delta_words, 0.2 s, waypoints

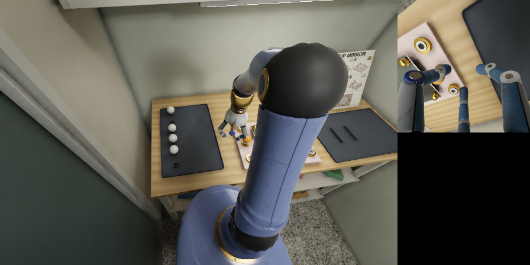R 145 586 434, 0 100 0, -66 0 75, 51, tips 0 -34 146, 29 17 147, -28 16 147. Base. Camera 706, 0 80 60, 100 0 0

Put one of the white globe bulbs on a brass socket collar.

R left 54 down 1 near 7 tipaway 0 open 1t500500500i500500499m500500500 B500500500
